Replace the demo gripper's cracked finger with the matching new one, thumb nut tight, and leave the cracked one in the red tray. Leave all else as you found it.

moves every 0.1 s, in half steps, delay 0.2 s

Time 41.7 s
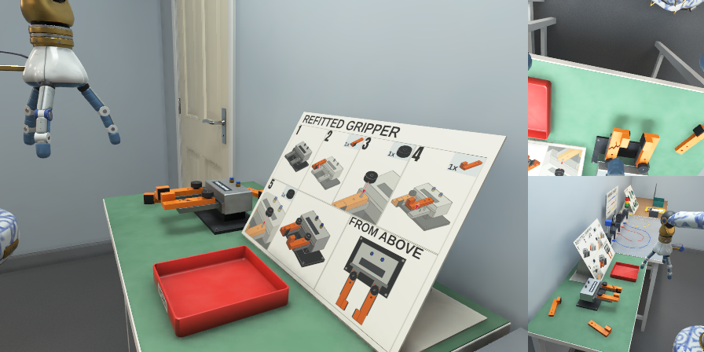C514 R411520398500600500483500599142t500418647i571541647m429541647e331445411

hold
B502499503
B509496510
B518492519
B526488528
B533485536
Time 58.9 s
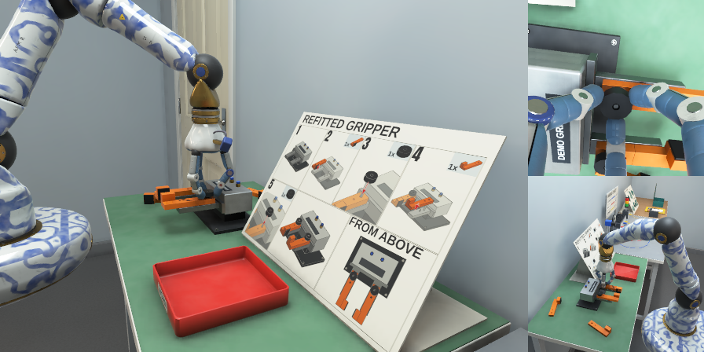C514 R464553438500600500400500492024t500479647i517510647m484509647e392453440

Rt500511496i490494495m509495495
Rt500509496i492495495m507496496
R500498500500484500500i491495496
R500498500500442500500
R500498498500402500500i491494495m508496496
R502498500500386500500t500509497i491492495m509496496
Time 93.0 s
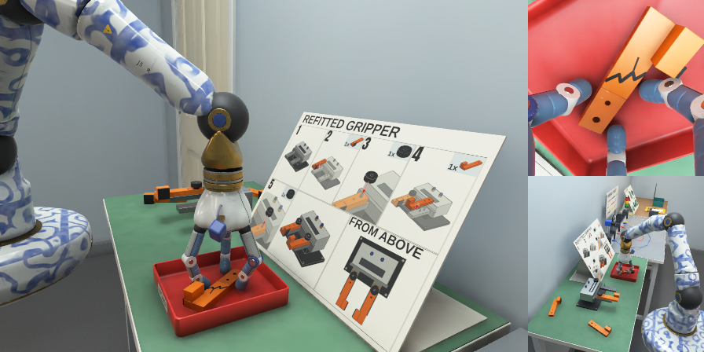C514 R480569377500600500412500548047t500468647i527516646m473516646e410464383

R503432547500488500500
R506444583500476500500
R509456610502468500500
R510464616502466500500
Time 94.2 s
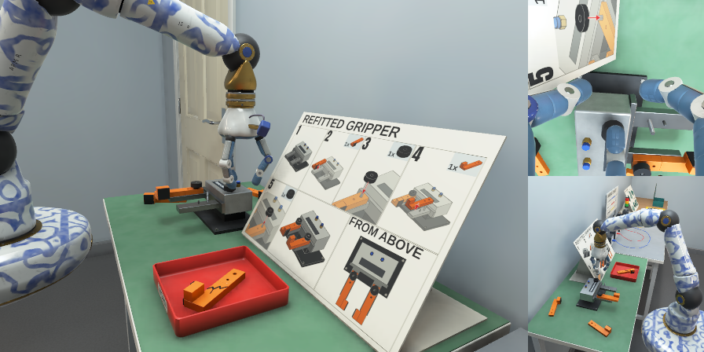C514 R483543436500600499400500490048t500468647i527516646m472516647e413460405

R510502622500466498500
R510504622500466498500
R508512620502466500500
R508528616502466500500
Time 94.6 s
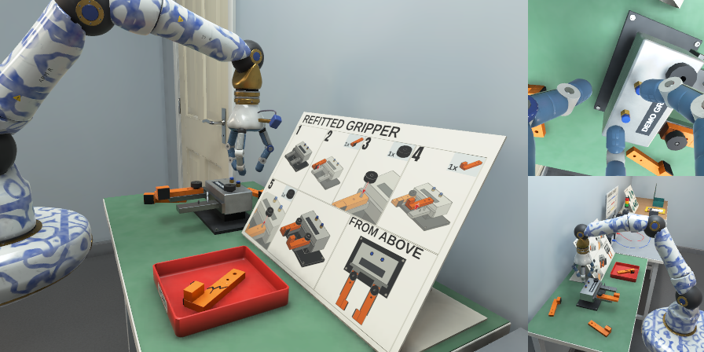C514 R485543463500600499407500464048t500468647i527516646m472516647e422468418

R509542612500466498500
R509550610500466498500
R509550598502472498500
R507546577502484498500
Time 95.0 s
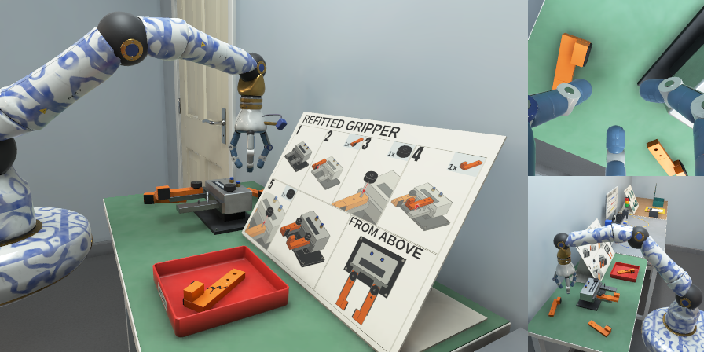C514 R486550489499600499419499441048t500468647i527516646m472516647e430482435

R504534549500492498500
R503522523
R501512506502500498500
hold
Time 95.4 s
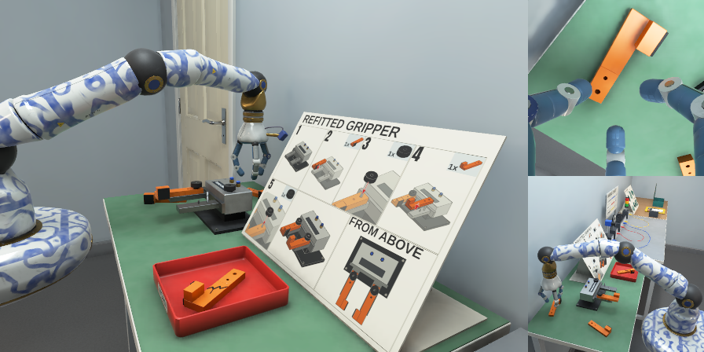C514 R487559503499600499427499432048t500468647i527516646m472516647e432492445

hold
hold
hold
hold
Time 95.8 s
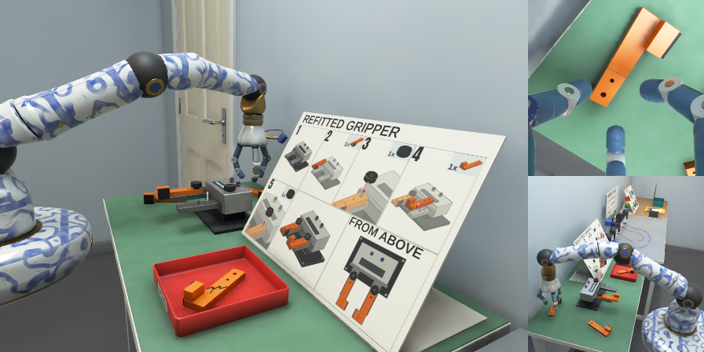C514 R487560504500600500427500432048t500468647i527516646m472516647e432492444

R500498498
hold
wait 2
R498516498
R496532498
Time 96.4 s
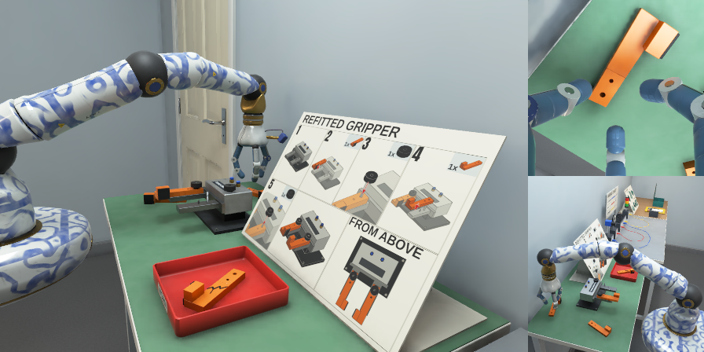C514 R488560503500600500427500432048t500468647i527516646m472516647e432491444

R498546498
R498554500
R498540500
R500520500
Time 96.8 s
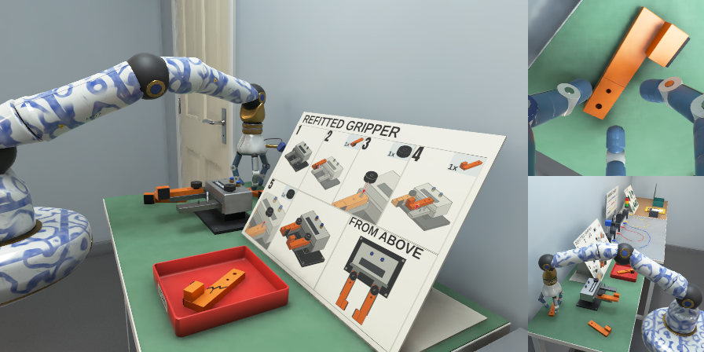C514 R487569503500600500427500432048t500468647i527516646m472516647e433494443

hold
hold
hold
hold
Rt500506500i496498500m505497500
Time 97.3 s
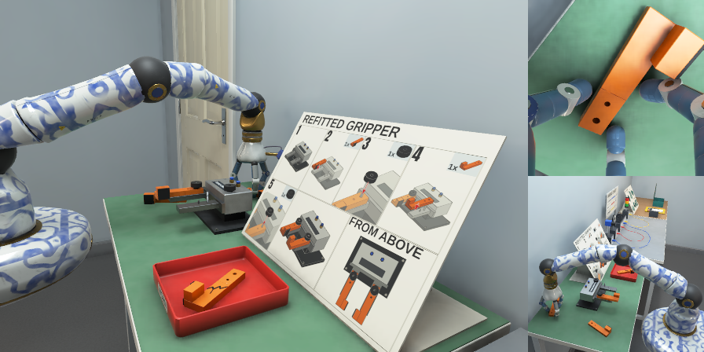C514 R487572503500600500426500432048t500468647i527516646m472516647e433494443

hold
Rt500506500i496498500m505497500
Rt500505500i496498500m505497500
Ri496498500m505497500
Rt500502499i500499500m502499499
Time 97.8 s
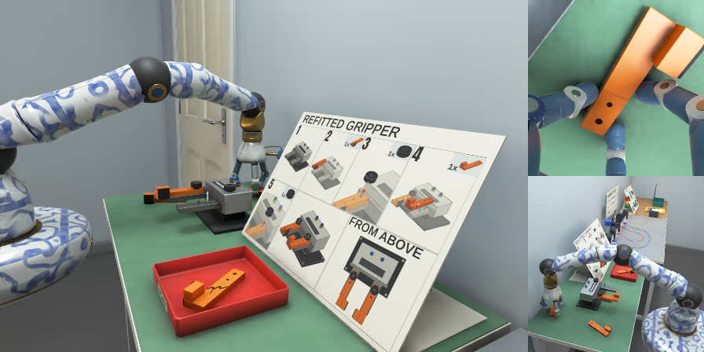C514 R487572503500600500426500432036t500475647i523513646m477513647e433494443

Rt500505498i496497498m505497497
Rt500508497i493495497m508495496
R500494500
R498484500t500508497m506495498
R498468500i496495498m503495499
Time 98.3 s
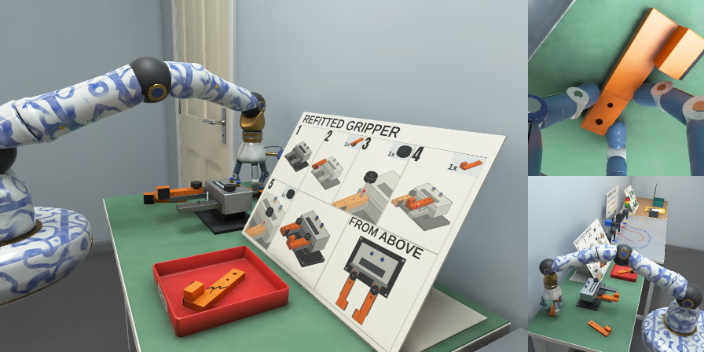C514 R487572503500600500426500432030t500476647i519512646m481513645e433494443

R500454498m502495499
R500454500
R500466500
R500480500i497494498m501494499
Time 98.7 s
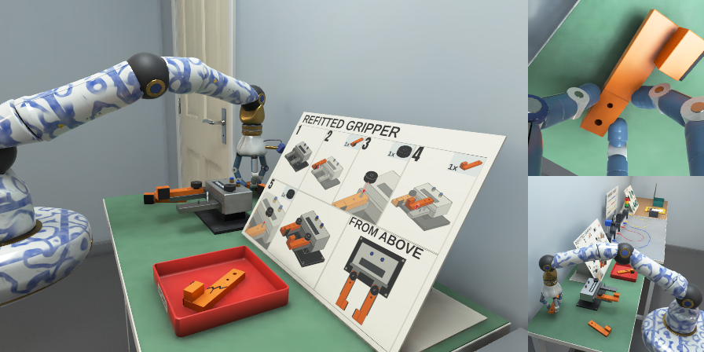C514 R487564503500600501426501432029t500476647i518512646m482512645e432491443

R500490500
hold
hold
hold
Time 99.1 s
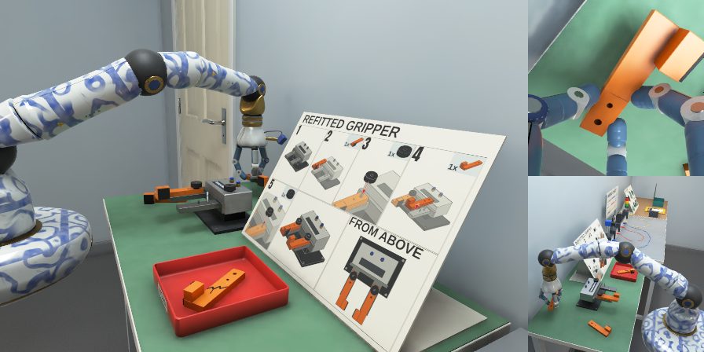C514 R487560503500600500427500432029t500476647i518512645m482511646e432491443

R500486500i498493498
R500470500
R500448498e496494500
R497432492500502500500e497488492
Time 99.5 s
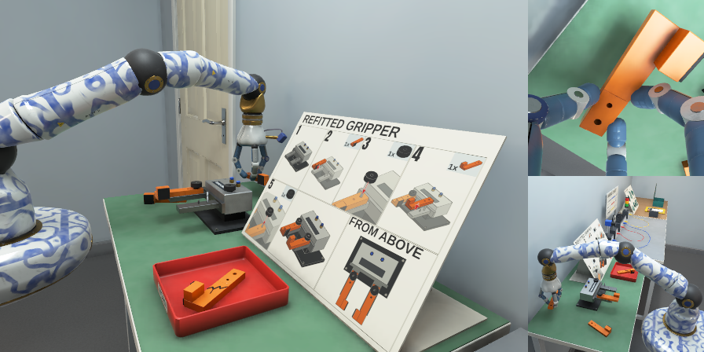C514 R487557503500600500427500432029t500476647i518512645m482511646e431490444

R484430464500508500500e491456461
R470440434500518500500i499494498m500495499
R461462407498552500500
R456486396498586502500
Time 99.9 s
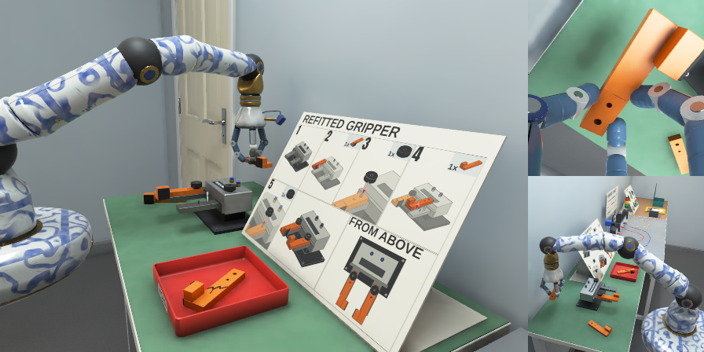C514 R484543496501600501422501437029t500476647i519511645m482511646e428480435

R452498392500602502500
R452500392500604502500
R453500390500606502500
R452500392500606502500
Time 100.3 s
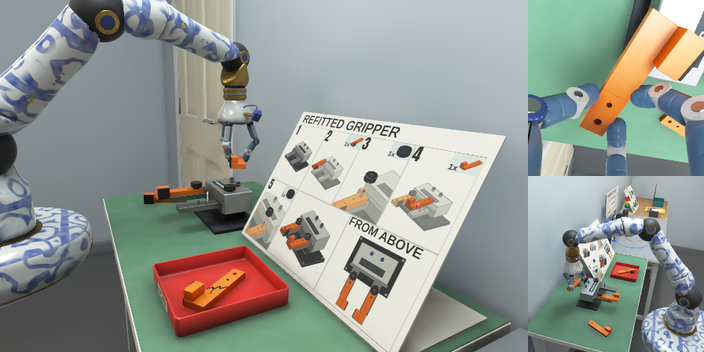C514 R474542473501600500400501502029t500476647i519511645m482511646e415462419

R452498392498604502500
R452500394498602502500
R457504402498582502500
R464510415498556502500
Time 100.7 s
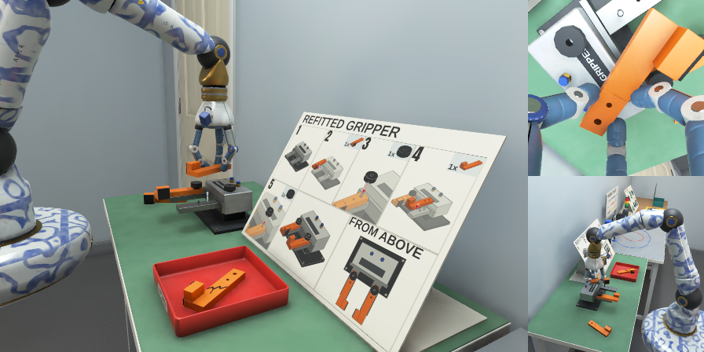C514 R464542449501600500431501572029t500476647i519511645m482511646e397451412

R477526443500528502500
R487538472500510502500
R495530491
R498512498
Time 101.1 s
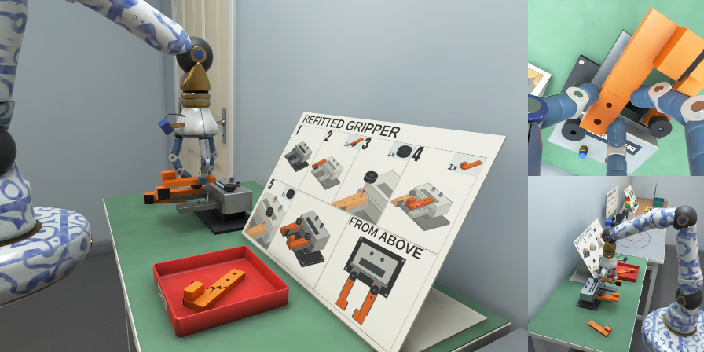C514 R459547437500600500452500588029t500476647i519511645m482511646e391448410

R500502498
hold
hold
hold
R500502500
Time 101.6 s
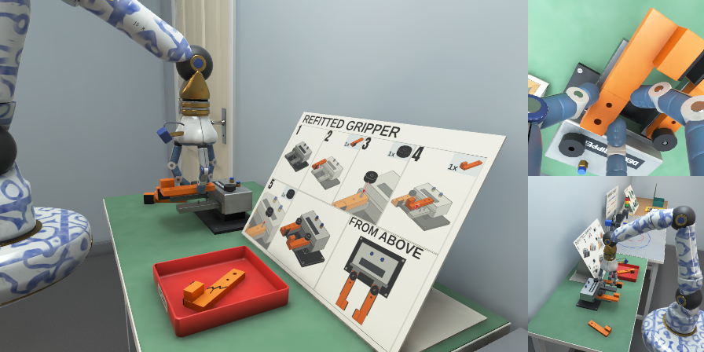C514 R459549436500600499452501588029t500476647i519511645m482511646e392449410

R500506502
R500508502
R500508500
R500506500
hold
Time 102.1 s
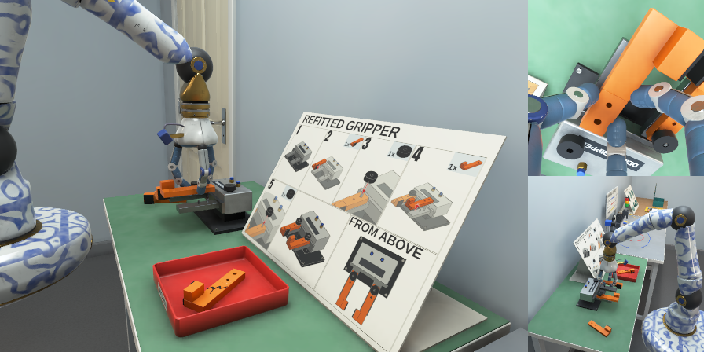C514 R459550437500600499452501588029t500476647i519511645m482511646e393449410

hold
hold
R500502500
R498506498
R498508498
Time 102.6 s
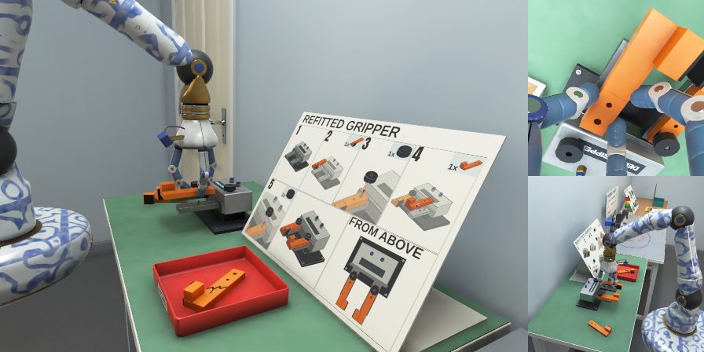C514 R459551437500600499452501588029t500476647i519511645m482511646e393449410

R500510500
R500510500
R500510500
R500510500
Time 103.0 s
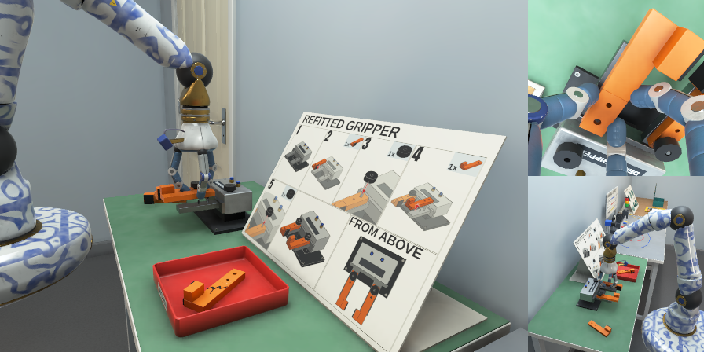C514 R459553436500600499452501588029t500476647i519511645m482511646e394450410

R500510500
R500510500
R500510500
R500506500
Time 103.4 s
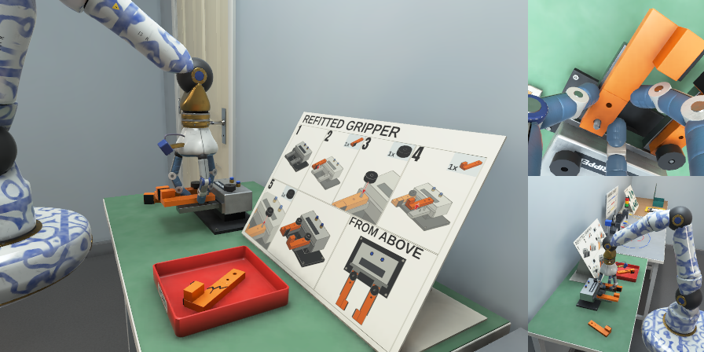C514 R459555436500600499452501588029t500476647i519511645m482511646e395450410

hold
hold
Rt500505499i499497500m500497500
Rt500501500i499500500m501500500
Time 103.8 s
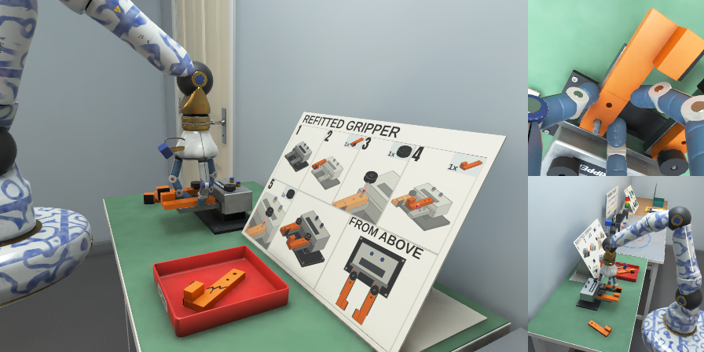C514 R459556436500600499452501588029t500476647i519511645m482511646e396450410

Rt500499500i501500500m499500500
R500502500t500498500i502501500m498501500
Ri503501500m497501500
Rt500497500i503501500m496501500
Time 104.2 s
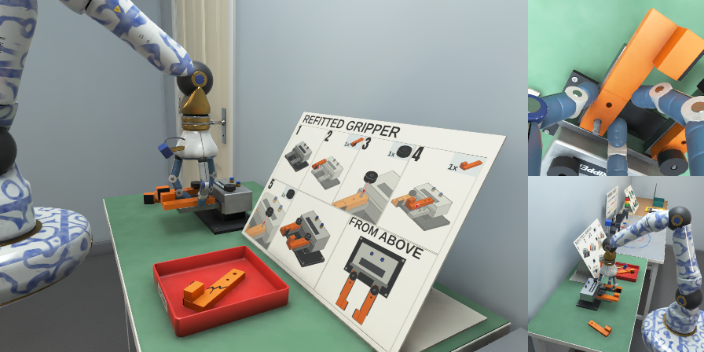C514 R459556436500600499452501588032t500474647i519513646m481512646e396450410

Ri503501500m497501500
Rt500497500m497501500
Rt500499499i502501500m497501500
Ri502501501
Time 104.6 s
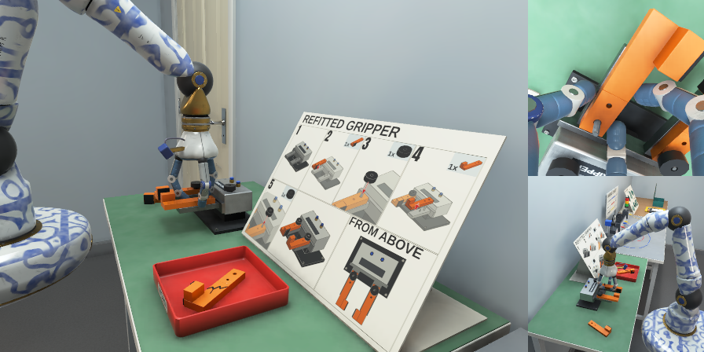C514 R459557436500600499452501588039t500470647i523514646m477514646e396450410

R500492500m498501501
R500478500i502500501
R500466500500488500500
R502460500500468500500i501500500
R514464504500446502500
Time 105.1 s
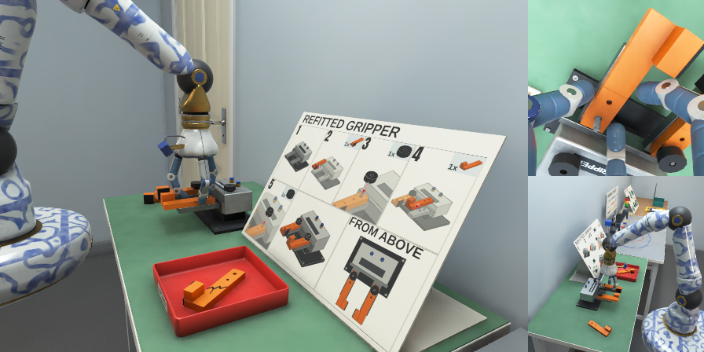C514 R459553436500600499451501587042t500471646i525515647m475515647e394449410

R527474509500426502500
R539482513502416500500
R543488513502414500500
R543492513500414500500
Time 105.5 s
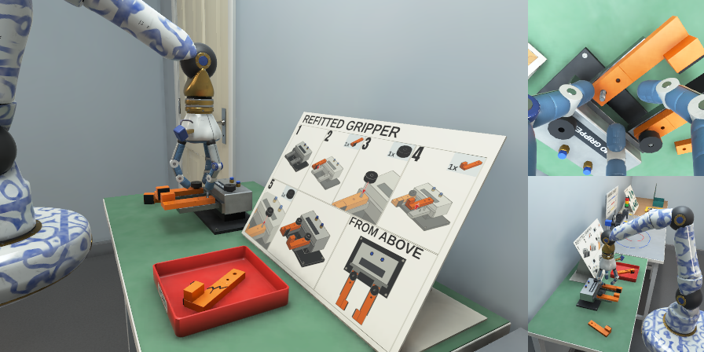C514 R463547438500600499417500556043t500471646i525515647m475515647e396451409

R545492513500414500500
R539494513502422500500e541524479
R531500512502438498500
R521504509502456498500
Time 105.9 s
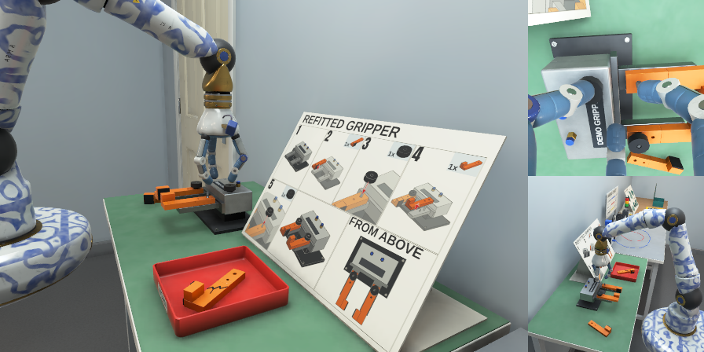C514 R472544441499600499400499495043t500471646i525515647m475515647e406456405

R509504505500476498500
R504502502500490500500
R502500500500496500500
hold
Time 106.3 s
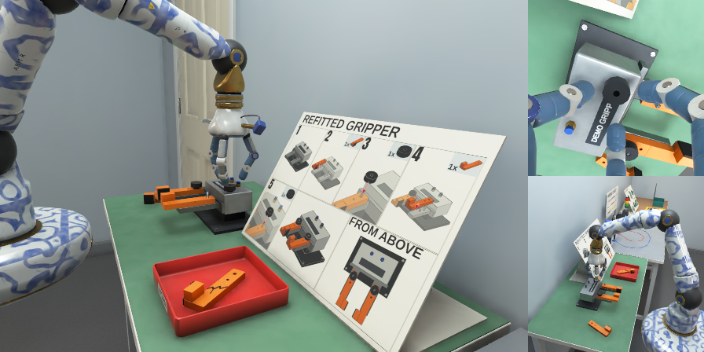C514 R476545443500600500406500467043t500471646i525515647m475515647e409458404

hold
hold
R498506500t500501500i498499499m503498499
R496514498t500505499i494496498m507496498
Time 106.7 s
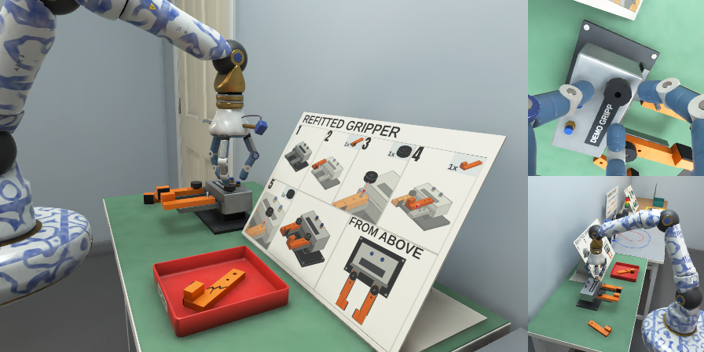C514 R476545443500600500406500466043t500471646i525515647m475515647e409458404

R496522498t500501500i499499500m502499500
R498526498t500504499i495497499m505497499
R500518500t500499501i502501501m497501501
R500508500
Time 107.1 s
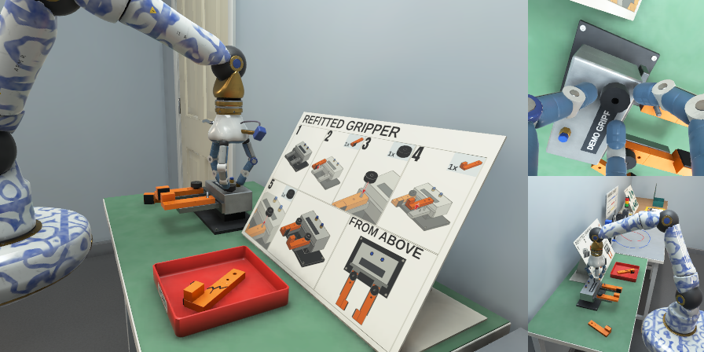C514 R476550442500600500406500466035t500473646i522513646m479512646e410459403

hold
R500500500
Rm499501500
hold
Rt500503500i498499500m503499500
Rt500506500i493496500m508496500
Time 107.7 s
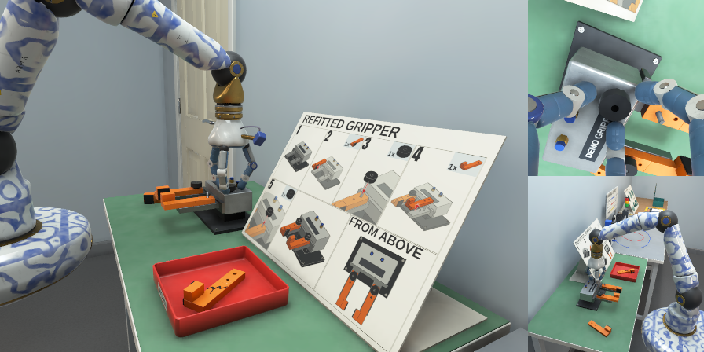C514 R476551442500600500406500466039t500473647i524513646m476514647e410459403

Ri491495500m509495500
Rt500506500i496498500m504497500
Rt500505500i496498500m503498500
Rt500504498i496498498m505497498
Rt500507496i490494495m510494494
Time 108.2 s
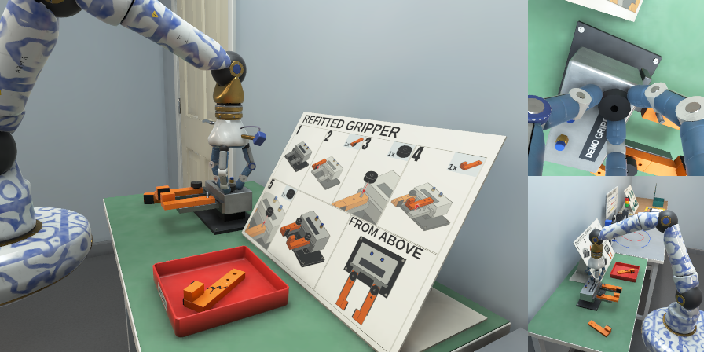C514 R476551442500600500406500466025t500479647i517510647m483510647e410459403

Rt500510495i487492493m514492492
hold
R500492500m512493494
R498486500m511493494
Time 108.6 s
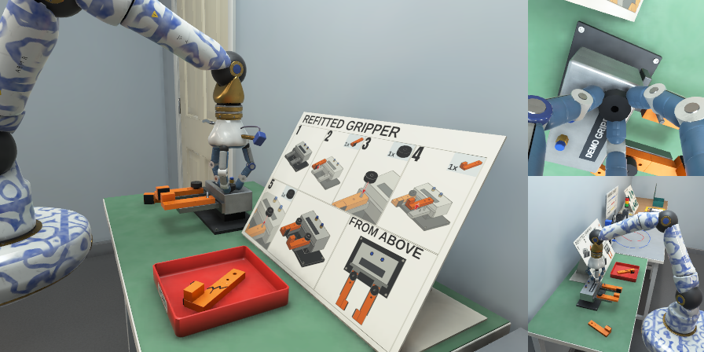C514 R476551442500600500406500466021t500480646i516509646m485509646e410459403

R487484494500496500500
R473486491500492500500
R461492485500490500500e467482486
R456498483500488500500e466484478
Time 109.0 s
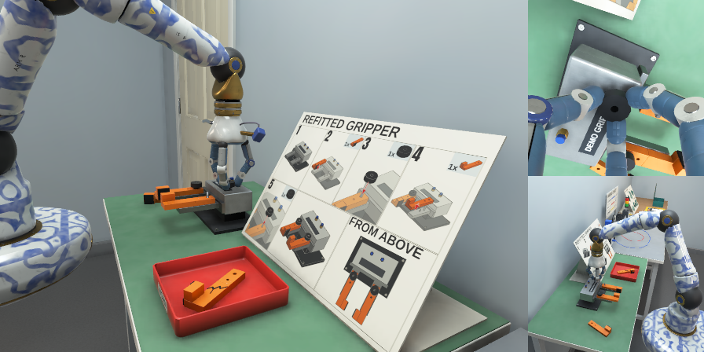C514 R474548441500600500407500464021t500480646i516509646m485509646e407456403

R460502483500490502500e472486481
R471504489500492502500e481492488
R484504496e493498489
R496504500e501504488
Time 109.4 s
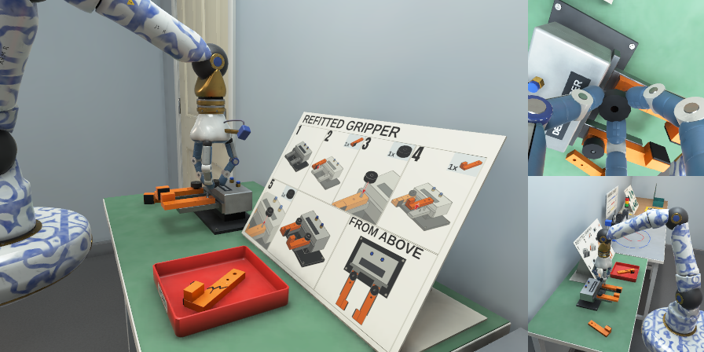C514 R465548438500600500410500457021t500480646i516509646m485509646e400453399

R500504500
hold
hold
hold
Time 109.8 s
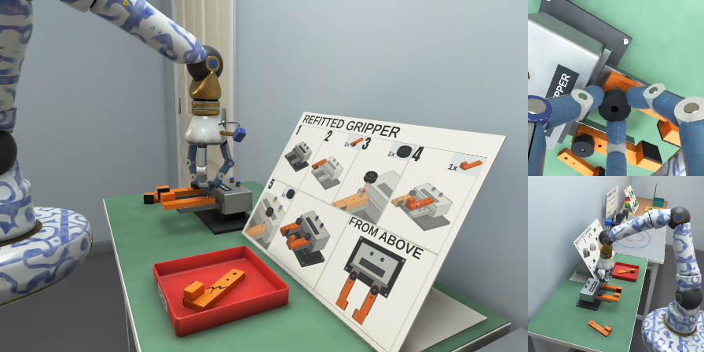C514 R464549438500600500410500456021t500480646i516509646m485509646e401454398

R498502498
R496506498e501502488
R498508498e506506485
R500508498e508506487
R500508500e507506489
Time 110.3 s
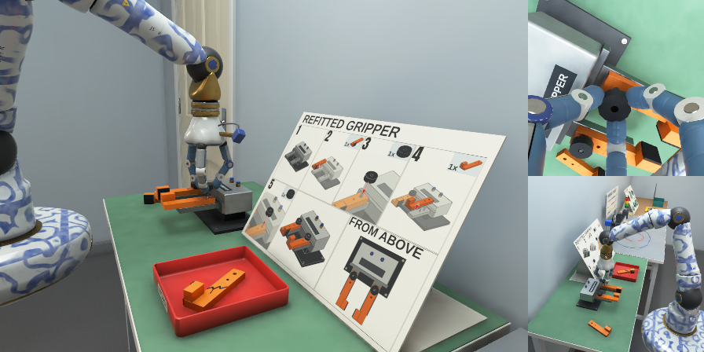C514 R464550437500600500410500456021t500480646i516509646m485509646e402455396

R500508500e508508487
R500510500e508508487
R500512500e508508487
R500508500e507508489
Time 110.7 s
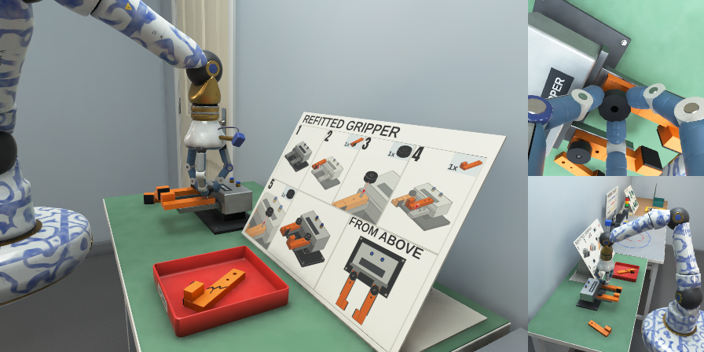C514 R464551437500600500410500456021t500480646i516509646m485509646e403456394

R500504500e505506489
R500500500e498498504
hold
hold
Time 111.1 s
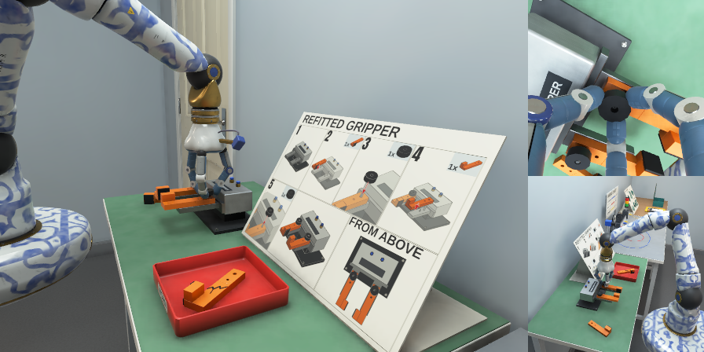C514 R464553437500600500410500456021t500480646i516509646m485509646e404457392

hold
hold
hold
R500500502500550500500
R500500502500598500500i489492494m511493495
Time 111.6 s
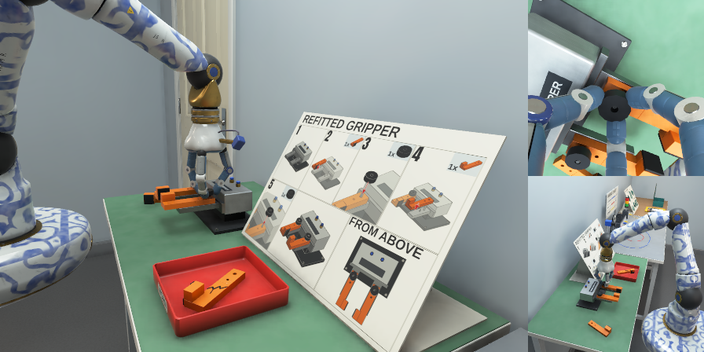C514 R464553437500600500410500456021t500480646i516509646m485509646e404457393

R500500502500616500500
R500500500500618500500
R500502500500618500500
R498502500500618500500
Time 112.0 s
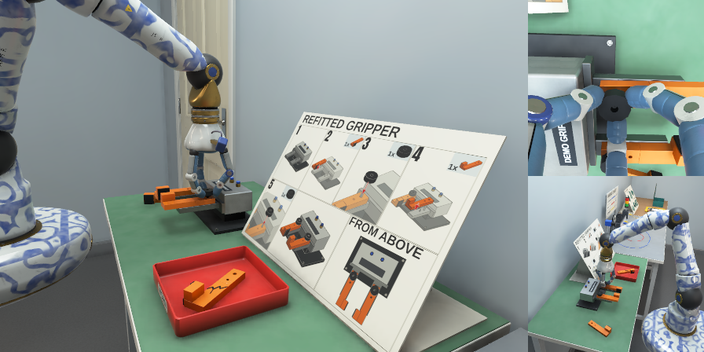C514 R464553438500600500403500524021t500480646i516508646m485509646e401454400

R500500500500618500500
R500502500500618500500
R498502500500618500500
R498502500500618502500
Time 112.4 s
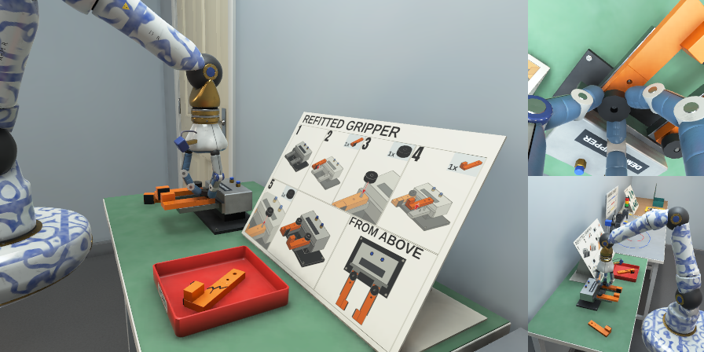C514 R464553438500600501458500591021t500480646i516508646m485509646e399452406

R498502500500618502500
R498502500500618500500
R498502500500616500500t500511495i489493494m510492494e499498512
R498502502500618502500
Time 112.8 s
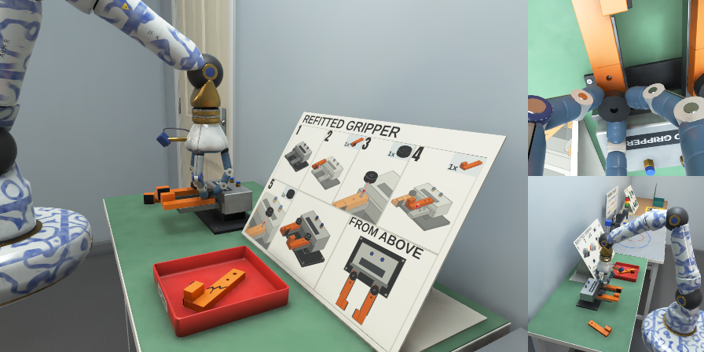C514 R464553438500600500545500589021t500480646i515509646m485509646e398451411

R498502500500618502500
R498502500500618500500
R498502502500618500500
R498502502500618500500
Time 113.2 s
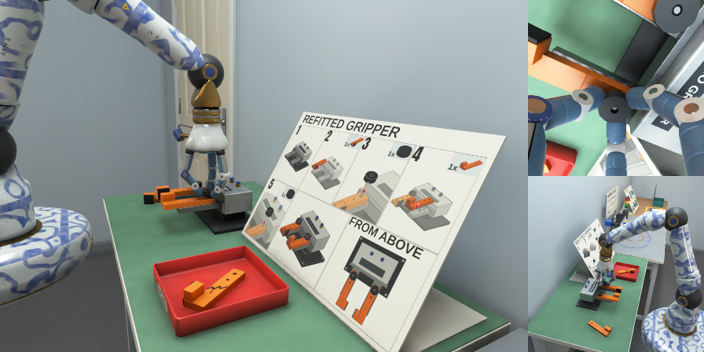C514 R465553438500600500598500521021t500481646i515509646m484509646e397451414

R498502502500618500500
R498502502500618500500
R498502502500616500500t500509496m512491494
R498502502500618500500
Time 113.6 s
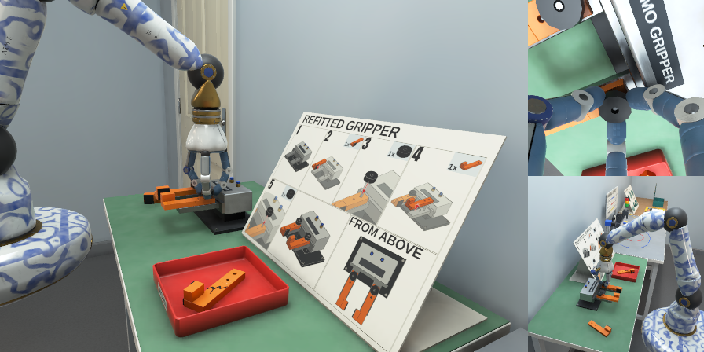C514 R464553437500600500577500437021t500481646i515510646m484510646e396451417

R498502502500618500500e497500508
R498502502500618500500
R498502502500618500500
R500502502498618500500
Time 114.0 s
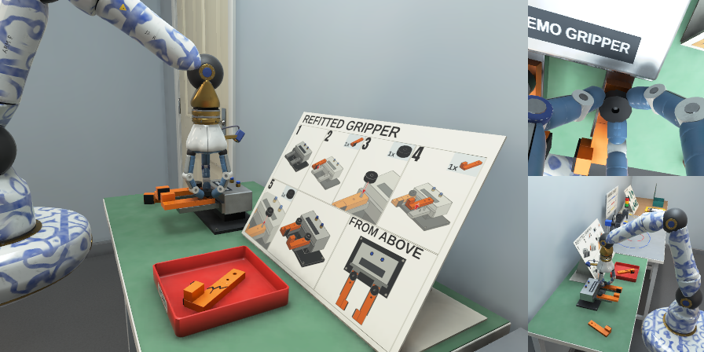C514 R464553437500600501499501400021t500481646i516509646m485510646e395450419

R500502502498618500500
R500502502500612500500
R500502502500584500500
R500502502500556500500m509491494
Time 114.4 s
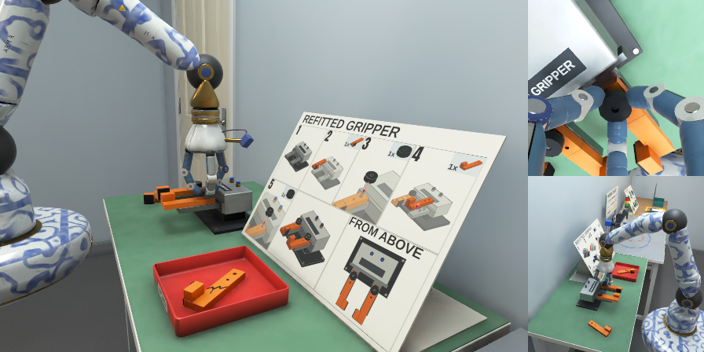C514 R464553437500600500422500438021t500481646i516509646m485510646e395450423

R498504502500544500500e493504539
R498504500500542500500e487510575
R500502502498540500500e487518589
R500500500498532500500e491520579
